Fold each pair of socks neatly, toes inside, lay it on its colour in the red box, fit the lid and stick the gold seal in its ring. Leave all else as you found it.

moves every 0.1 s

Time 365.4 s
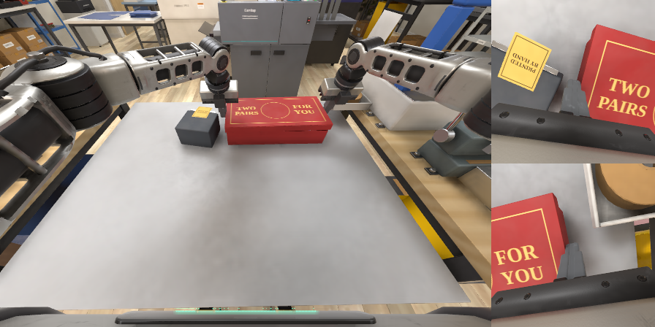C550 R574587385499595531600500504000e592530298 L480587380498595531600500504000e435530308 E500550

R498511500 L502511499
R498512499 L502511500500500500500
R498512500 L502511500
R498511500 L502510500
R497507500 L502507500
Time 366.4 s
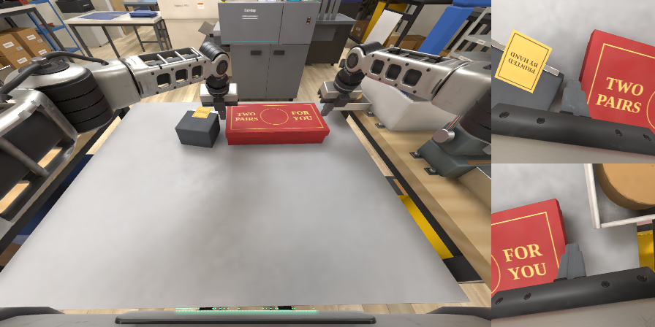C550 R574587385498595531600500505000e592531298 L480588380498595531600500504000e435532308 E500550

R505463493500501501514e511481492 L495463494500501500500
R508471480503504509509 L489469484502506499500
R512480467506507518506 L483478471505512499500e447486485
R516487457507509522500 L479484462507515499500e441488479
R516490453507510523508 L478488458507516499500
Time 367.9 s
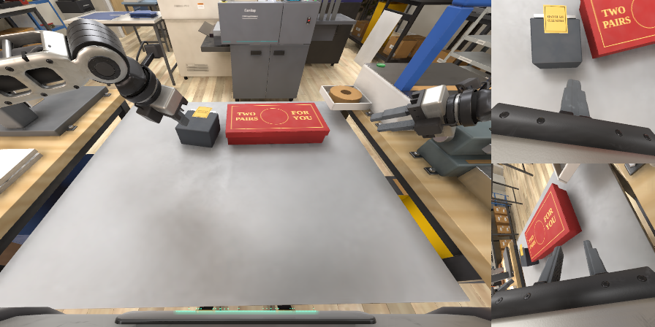C550 R590569344454566560575564486035e629530240 L459568344522587545590500457000e386525282 E500550

B476500500
L500499499501500500500 B466500500
L500498498 B465500500
R500500500 B476500500
B491500503
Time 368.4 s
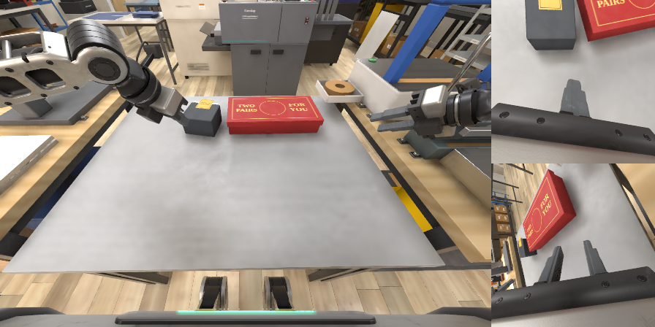C550 R590569344454566560575564486035e629530241 L459568344522586546590500457000e386525283 E500550

B501500514
B503500531
R498500501 L498500500 B501500547
B500500558
L499500499 B499500563
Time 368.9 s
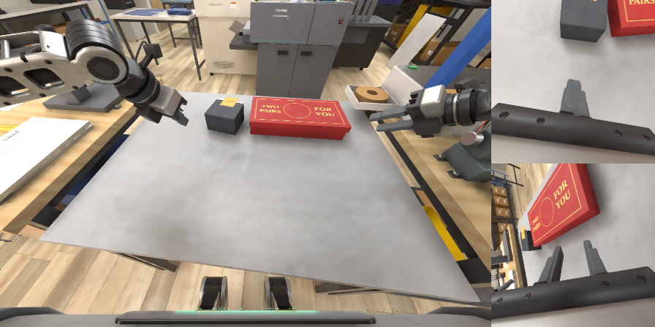C550 R589569344454566560575564486035e630530237 L459568344522586545590500457000e388525284 E500550

B499500560
B500500552
B500500538
L501500501 B500500521
R501499499
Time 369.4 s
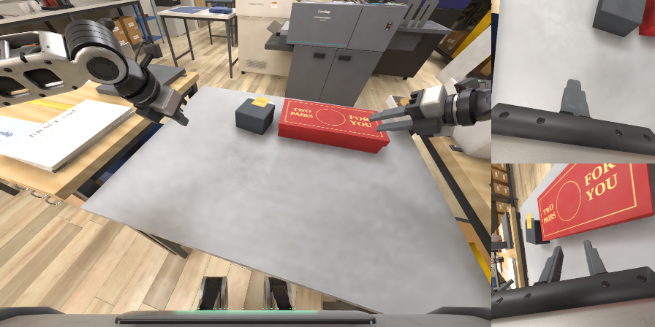C550 R589569344454566560575564486035e629530240 L459568344522586545590500457000e386525281 E500550

R502500499 L502500500 B500500501
B500500502
B500500504
B500500506
B500500508
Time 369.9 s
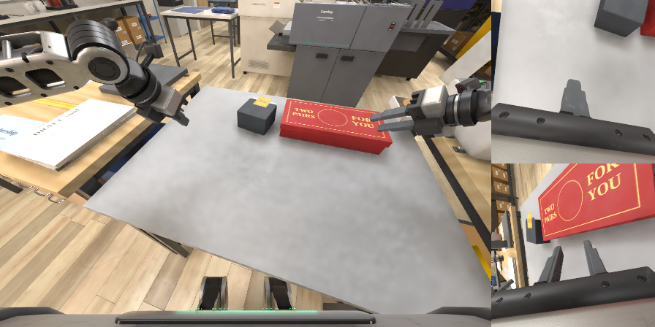C550 R590569344454566560575564486035e629530240 L459568344522587545590500457000e386525282 E500550

B500500509
B500500510
B500500511
B500500512
B500500513
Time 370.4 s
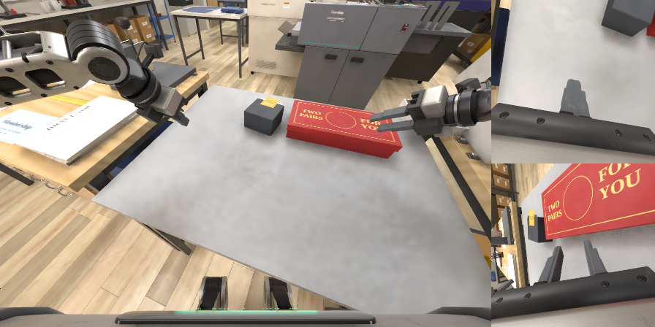C550 R590569344454566560575564486035e629530240 L459568344522587545590500457000e387525282 E500550

B500500515
B500500516
B500500516
B500500516
B500500516
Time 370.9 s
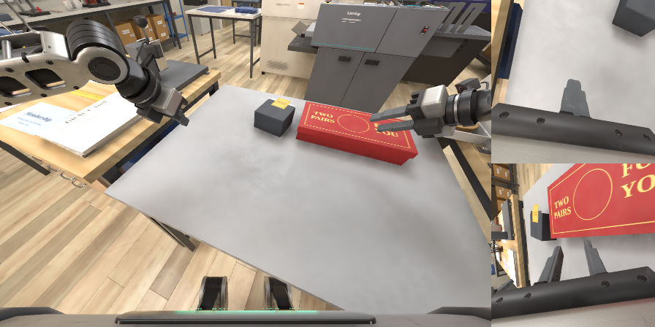C550 R590569344454566560575564486035e629530239 L459568344522586545590500457000e387525282 E500550

B500500517
B500500518
B500500518
B500500517
B500500517
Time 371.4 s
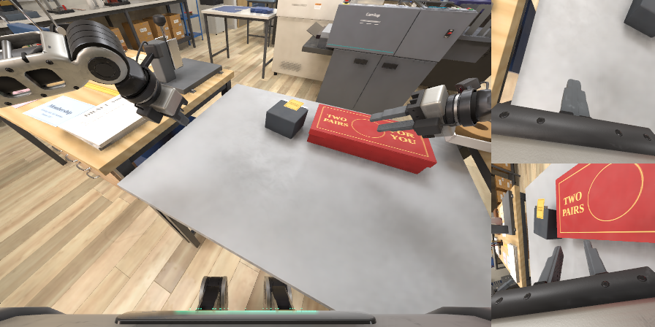C550 R590569344454566560575564486035e629530239 L459568344522586545590500457000e387525282 E500550

B500500517
B500500516
B500500515
B500500515
B500500514
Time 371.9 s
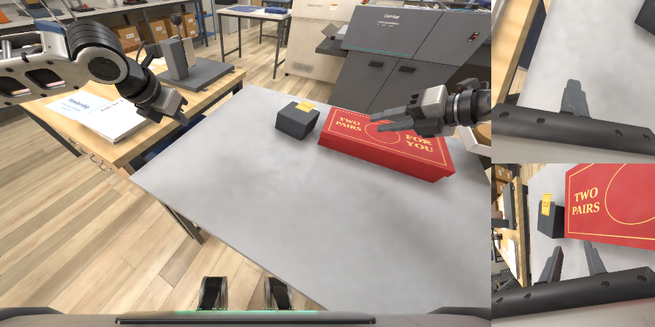C550 R590569344454566560575564486035e629530240 L459568344522586545590500457000e387525282 E500550

B500500513
B500500512
B500500511
B500500510
B500500509
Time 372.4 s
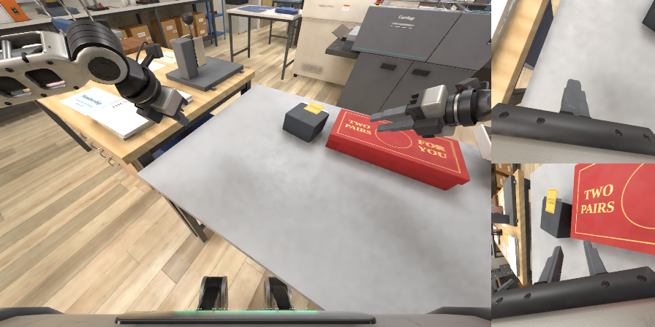C550 R590569344454566560575564486035e629530240 L459568344522586545590500457000e386525282 E500550

B500500507
B500500505
B500500504
hold
hold
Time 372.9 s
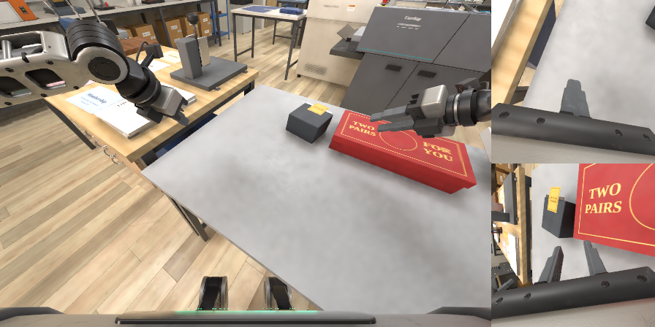C550 R590569344454566560575564486035e629530240 L459568344522587545590500457000e386525281 E500550

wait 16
E494500
E473498
E442495
E408491
E382489
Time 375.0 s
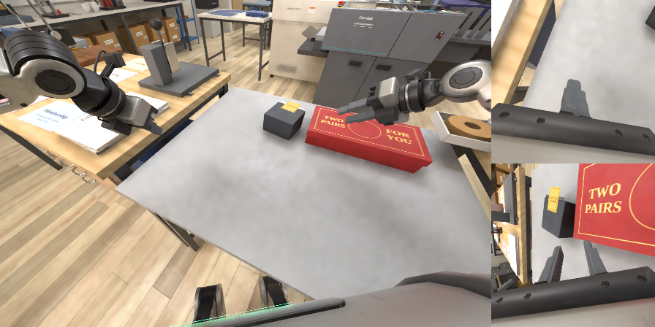C549 R565570360443566549576564502035e625530266 L437568333512587549597500476000e378525257 E488549

E367488
E367488
E382489
E410492
E446495
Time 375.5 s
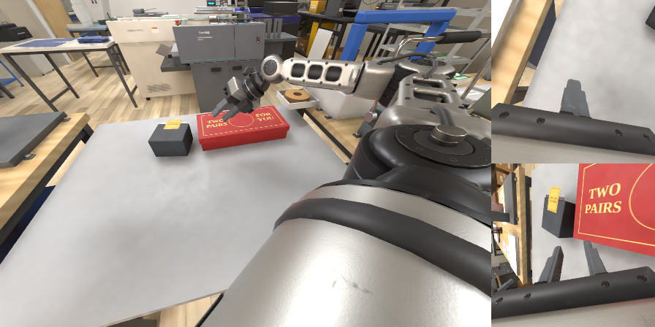C545 R471571372425566504559564549035e576532335 L387570273479587546591500541000e388526176 E450545

hold
hold
hold
hold
hold
hold
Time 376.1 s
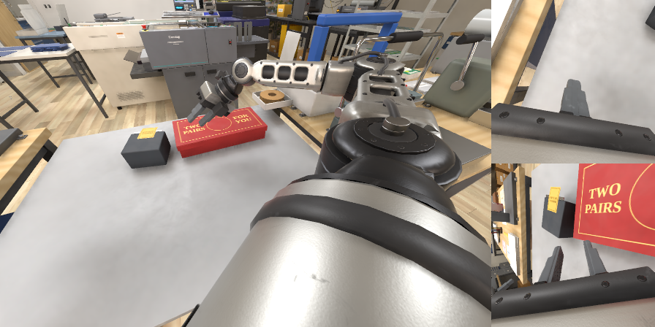C545 R459571369425566497555564554035e566532342 L384570262475587544587500549000e393526166 E445545

R484504506501496501503
R468507512503493501500
R462509514503492501500
R463508514503492501500
R464508514503492501500
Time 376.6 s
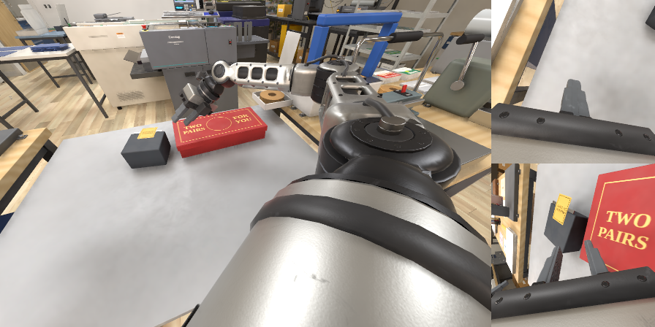C545 R442575375425565490545563563038e550535348 L384570262475586544587500549000e393526166 E445545

R463509515504492501503
R463509515504492501500
R464508515503492502500e452508502
R464508515503492502500e448507498
R466507514504492501500e445505494
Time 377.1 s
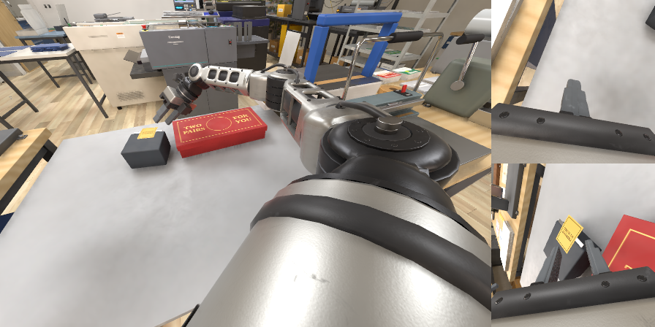C545 R422580383425564481532560573041e523539351 L384570262475586544587500549000e393526166 E445545

R479505508
R493501503
hold
hold
R500500500500500500500
hold
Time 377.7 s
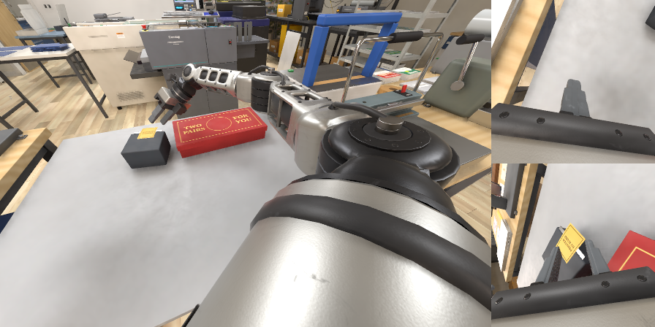C545 R418580385426564480531559575041e514540349 L384570262475587544587500549000e393526166 E445545

R499506500
R497517499
R495521498500501500500
R492516498
R491510498
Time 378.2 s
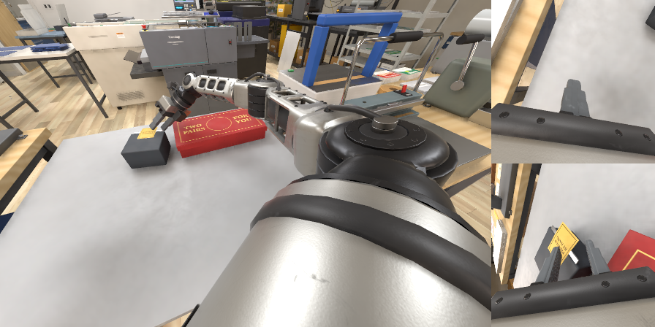C545 R416587384426564481531559575041e512544348 L384570262475587544587500549000e393526166 E445545

R489504498
R489501498
R489499498
R492499499
hold
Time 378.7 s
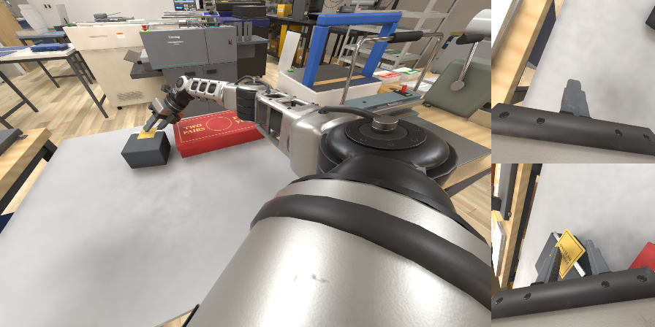C545 R410588383426564481531559575041e505544346 L384570262475587544587500549000e393526166 E445545

hold
R500500500
hold
R500499500500500500491
R500497500
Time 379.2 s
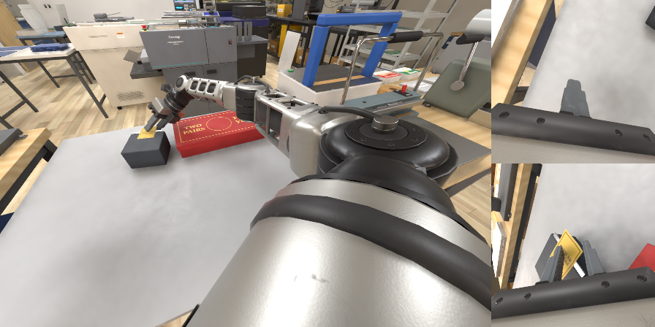C545 R410588383425564481531559575032e505544346 L384570262475587544587500549000e393526166 E445545

R499495500500500501489
R500495501
R500496501500500500489
R501495501
R499495500
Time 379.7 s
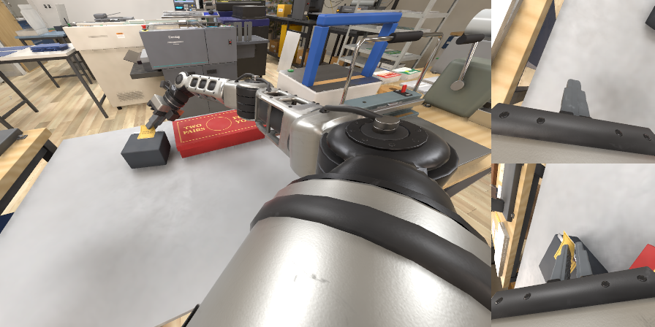C545 R411585384425564481531559575010e506543346 L384570262475587544587500549000e393526166 E445545

R499497500
R500498500
hold
R500500501500500500503
R500500500500500500490
